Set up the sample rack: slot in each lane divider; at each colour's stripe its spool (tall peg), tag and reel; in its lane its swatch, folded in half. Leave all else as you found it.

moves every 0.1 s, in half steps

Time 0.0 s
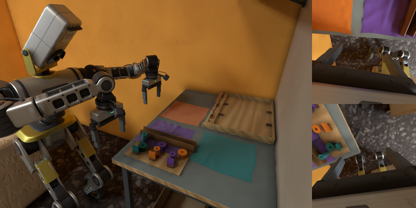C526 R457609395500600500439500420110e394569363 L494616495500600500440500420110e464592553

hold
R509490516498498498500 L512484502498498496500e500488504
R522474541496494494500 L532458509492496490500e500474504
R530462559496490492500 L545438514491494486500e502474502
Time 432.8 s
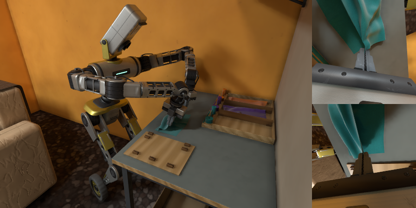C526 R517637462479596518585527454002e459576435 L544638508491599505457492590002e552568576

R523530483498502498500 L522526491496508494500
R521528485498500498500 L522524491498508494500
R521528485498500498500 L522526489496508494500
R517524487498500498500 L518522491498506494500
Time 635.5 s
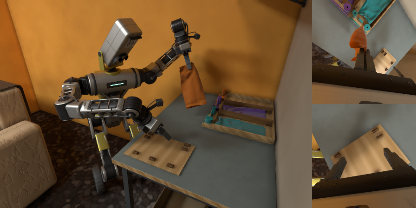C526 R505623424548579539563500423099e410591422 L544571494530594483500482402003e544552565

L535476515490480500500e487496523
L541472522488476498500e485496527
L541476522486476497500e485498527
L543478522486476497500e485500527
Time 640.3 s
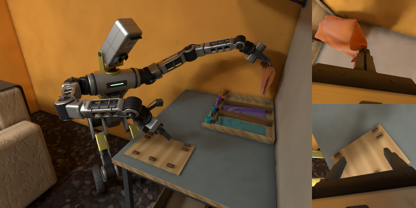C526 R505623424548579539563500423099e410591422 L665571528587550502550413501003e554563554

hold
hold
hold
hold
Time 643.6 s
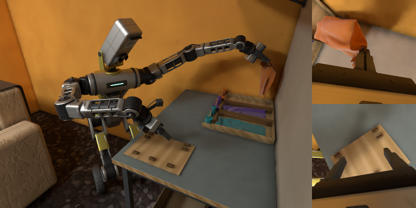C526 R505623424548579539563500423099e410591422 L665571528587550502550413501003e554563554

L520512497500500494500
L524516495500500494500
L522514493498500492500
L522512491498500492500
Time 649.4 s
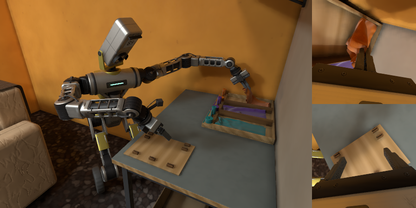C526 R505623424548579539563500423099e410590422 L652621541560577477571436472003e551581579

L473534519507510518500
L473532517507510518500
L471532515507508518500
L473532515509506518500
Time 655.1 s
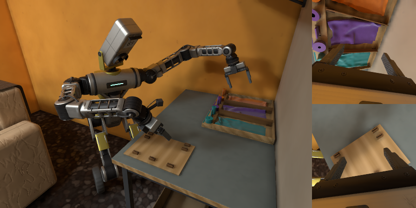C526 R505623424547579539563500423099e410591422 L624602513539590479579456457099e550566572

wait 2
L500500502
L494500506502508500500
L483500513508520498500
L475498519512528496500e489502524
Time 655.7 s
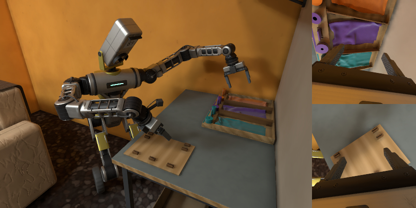C526 R505623424548579539563500423099e410591422 L623602515538590479576457451099e549567573

L471498521514532497500
L471498523514532499500
L471498523514532499500
L471498521514532499500
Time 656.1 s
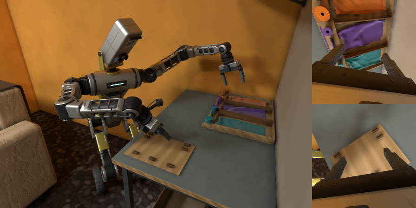C526 R505623424548579539563500423099e410591422 L617602520535592479560462430099e547568579

L473498521516532497500
L473500521516532497500
L473498521514532499500
L473496521514532499500
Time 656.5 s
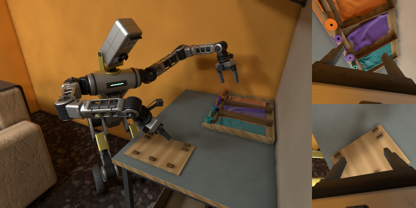C526 R505623424548579539563500423099e410591422 L611601524532593481540469414099e544568583

L473498523514532499500
L475500519514532499500
L477502515512532500500
L477504513512532500500
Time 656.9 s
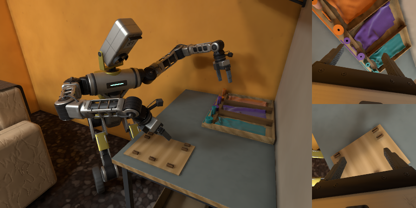C526 R505623424548579539563500423099e410591422 L605601528529594483518478404099e541568587

L479504515512534500500
L479506515512534500500
L479506513510534500500
L477504513510532500500
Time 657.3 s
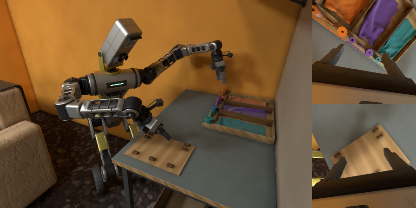C526 R505623424548579539563500423099e410591422 L601602531525596485493486401099e539569590

L477504515512532500500
L477504513512534502500
L478504511512534502500
L479502513512532500500
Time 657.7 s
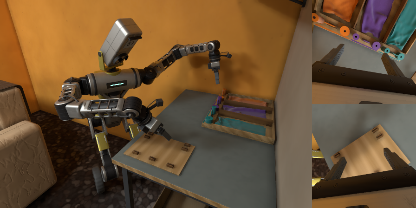C526 R505623424548579539563500423099e410591422 L596603534520597487468494405099e537569592

L481502513512532500500
L488502512508526500500
L494502506504512500500
L498500502
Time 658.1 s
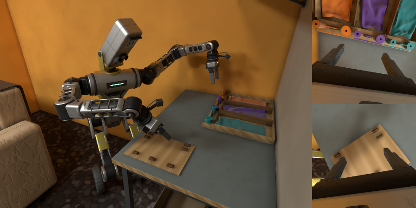C526 R505623424548579539563500423099e410591422 L593604536518598490452500412099e536569593

hold
L500500500500500500500
L504504496500492502460e502492496
L510510490498478504460e508492488
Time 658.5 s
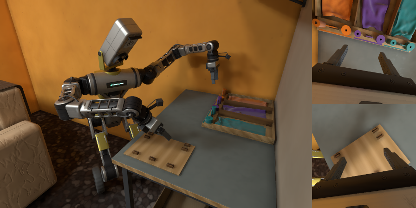C526 R505623424548579539563500423099e410591422 L594604536518598491456499410066e536568593

L515516485496468504464
L515516483496464504500
L515516483496464506500
L517518483494464506500
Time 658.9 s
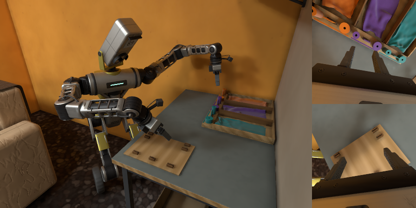C526 R505623424548579539563500423099e410591422 L597608532516598492481495402046e540568589

L519518483494464506500
L517516483496464504500
L517516483496464504500
L517516483496464504500
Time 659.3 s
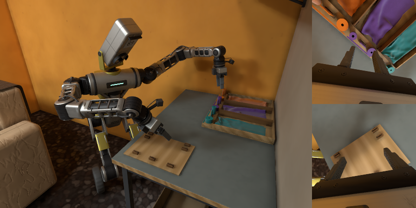C526 R505623424548579539563500423099e410591422 L601611528515599493509491401046e544570585

L519516485496464506500
L519518485496464506500
L519518483496464504500
L517516481496464504500
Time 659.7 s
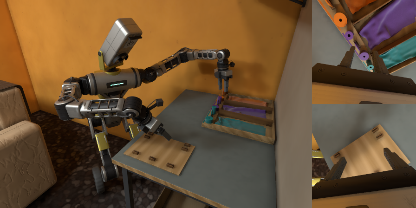C526 R505623424548579539563500423099e410591422 L605615525513599494536489407046e548572580

L515518483496466504500e513504479
L513522486496468504500
L512524488498468504500
L512526488498468506500
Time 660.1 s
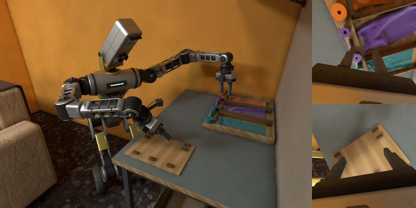C526 R505623424548579539563500423099e410591422 L607620522511599494558489419046e550573576

L512528488500468506500
L510526488500468504500
L508524488498468504500
L511524486498468504500
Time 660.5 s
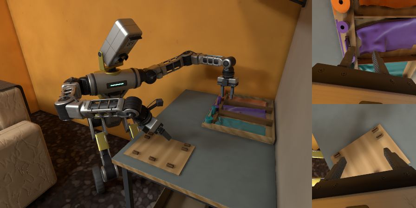C526 R505623424548579539563500423099e410591422 L610625519508600496576491435046e553575572

L511526486498468504500
L509526486498468504500
L506530490498476504500
L502538496500488502500
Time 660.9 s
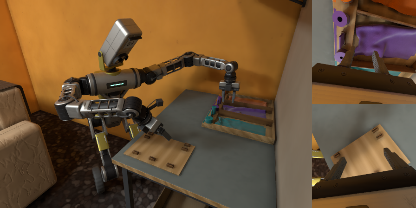C526 R505623424548579539563500423099e410591422 L611632517506600496587493452046e555575568

L500544498
L500546496502500502500
L502538496
hold
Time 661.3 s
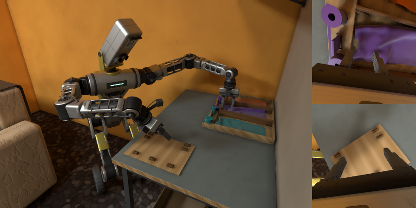C526 R505623424547579539563500423099e410591422 L611640516505600498588495453046e556578566

L500502500
hold
hold
L500508500
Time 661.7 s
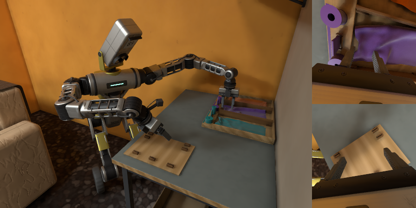C526 R505623424548579539563500423099e410591422 L611640516505600497588494452046e556579567

L500516500
L500520500
L500520500
L500518502
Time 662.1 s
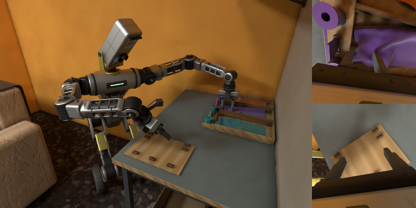C526 R505623424548579539563500423099e410591422 L611645516505600497588494452046e556580567

L502518502
L502512502
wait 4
L500508500
hold
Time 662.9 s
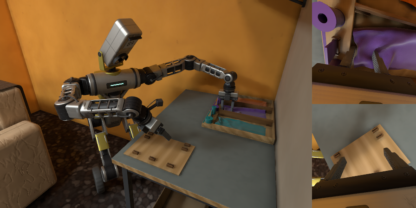C526 R505623424548579539563500423099e410591422 L611646517505600497588494452046e557581567

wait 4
L500510500
hold
hold
L504510498498500500488
L508508496
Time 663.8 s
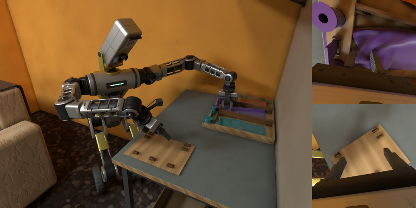C526 R504623424548579539563500423099e410591422 L611646517504600497588495452035e557581566

L512508494498500498500
hold
L508508496
hold
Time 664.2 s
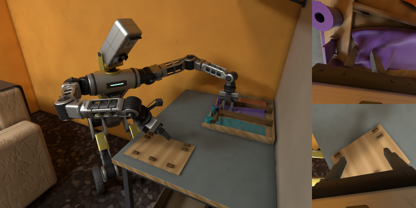C526 R504623424548579539563500423099e410591422 L612646516504600497588495452035e557580565

hold
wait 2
L508508496498500496490
L512506494498500496490
L510506494498500498497
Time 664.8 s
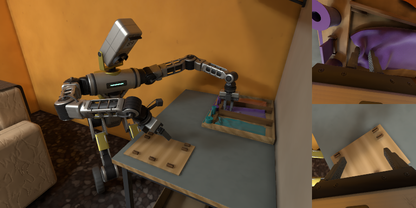C526 R505623424548579539563500423099e410591422 L613646516505600497588494452025e557580564

hold
L506506498
L502502500500500500500
hold
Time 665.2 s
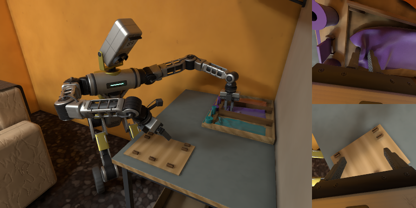C526 R505623424548579539563500423099e410591422 L614646515505600497588494452022e557579564

L500502500
L500502500500500500504
hold
L500502500500500500497
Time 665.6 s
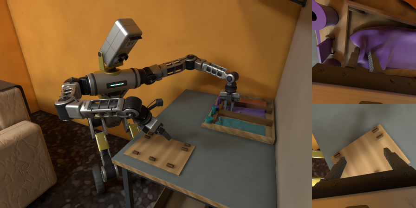C526 R505623424548579539563500423099e410591422 L614646515505600497588494452026e557579564

L500502500500500500490
L504504498500500500490
L508504496
L508506496500500498497
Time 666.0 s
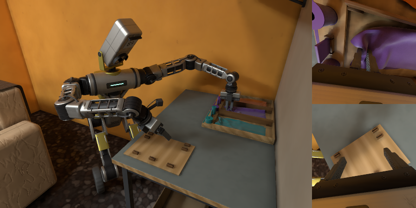C526 R505623424548579539563500423099e410591422 L614646515505600497588494452013e557579563

hold
hold
L500506500500500502495
L502504498500500502495
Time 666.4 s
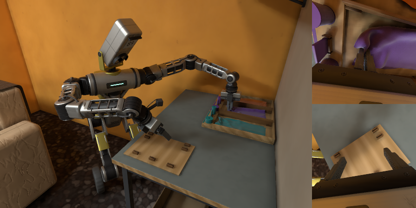C526 R505623424548579539563500423099e410591422 L615646515506600496587493452004e557579562

L506506498500500500500
hold
hold
L504498498498500498500
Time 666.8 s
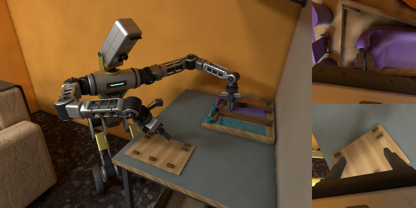C526 R505623424548579539563500423099e410591422 L616646514506600496587493452004e558578562

L506492498496500496500
L506486498496500494500
L506482498496500494500
L512470496494498492500
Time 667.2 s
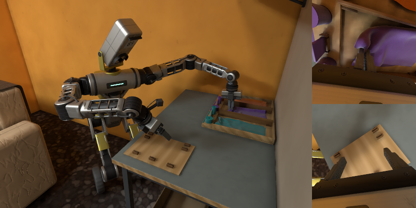C526 R505623424548579539563500423099e410591422 L617643514510599494587488452004e557579564

L516458495494498488500
L514450493493500486500
L510454492493502486500
L506472496
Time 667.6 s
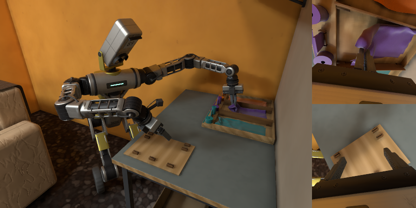C526 R505623424548579539563500423099e410591422 L620634513520597488586477454004e556579567

hold
hold
hold
hold
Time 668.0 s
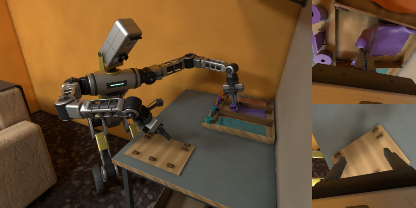C526 R505623424548579539563500423099e410591422 L620632512520597488585476453004e556578568

L514478493496500492500
L527458487493500486500
L531448483491500484500
L533450483491500484500
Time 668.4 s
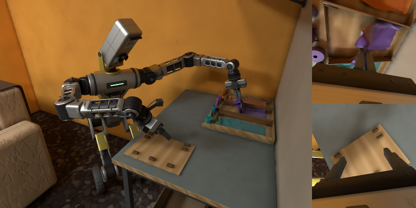C526 R505623424548579539563500423099e410591422 L625624510530594483582466455004e555576567

L531446483491500484500
L529444483491500484500
L525440485491500484500
L523440485493500486500
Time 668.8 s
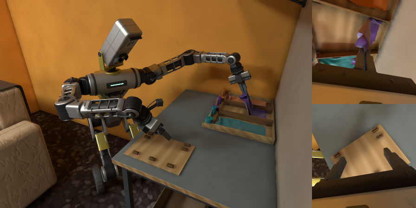C526 R505623424548579539563500423099e410591422 L631612506540589477578454458004e555572565

L523438485493500486500
L525438487493500486500
L526438489491500486500
L522438489493500486500
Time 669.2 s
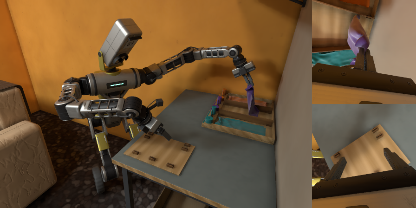C526 R505623424548579539563500423099e410591422 L636598504549583472572444461004e554568563

L514436493494500488500
L506434496494500490500
L502436498494500492500
L502438498494500492500
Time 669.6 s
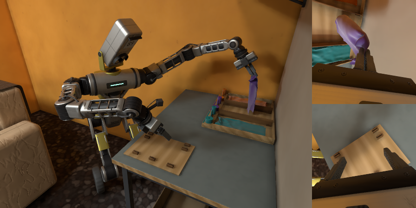C526 R505623424548579539563500423099e410591422 L638584503555578469568437463004e552564561

L502436498496498492500
L500440498496500492500
L500462498
hold
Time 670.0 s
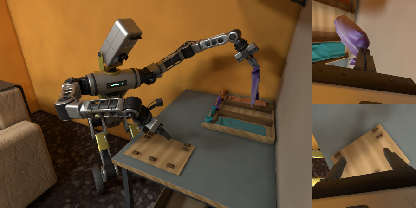C526 R505623424548579539563500423099e410591422 L638574503558574467565433464004e551560559

hold
hold
hold
hold
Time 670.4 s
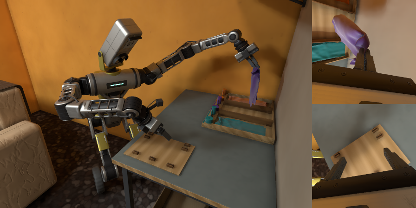C526 R505623424548579539563500423099e410591422 L638575502558574467565433464004e551560559

hold
hold
hold
hold
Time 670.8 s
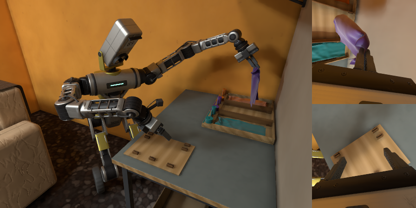C526 R505623424548579539563500423099e410591422 L638575502558574467565433464004e551560559

hold
hold
hold
hold
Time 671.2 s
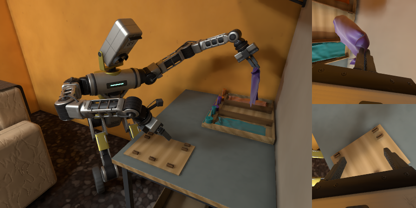C526 R505623424548579539563500423099e410591422 L638575502558574467565433464004e551560559

hold
hold
hold
hold
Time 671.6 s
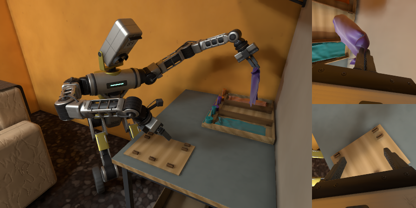C526 R505623424548579539563500423099e410591422 L638575502558574467565433464004e551560559

hold
hold
hold
hold
L486476505502502498500
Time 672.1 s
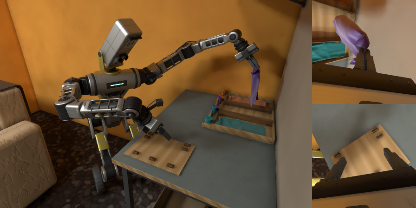C526 R505623424548579539563500423099e410591422 L638574503558575468565433464004e551560559

L472452509504504498500
L464442511506506496500
L464452511506508496500
L459470514510514498500
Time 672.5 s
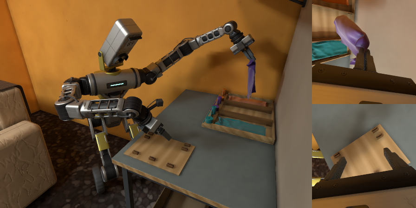C526 R505623424548579539563500423099e410591422 L630563505558574467561433458004e548556561

L451484520516520499500
L449494524520522499500
L447496524520522499500e485498533
L449498522520522499500
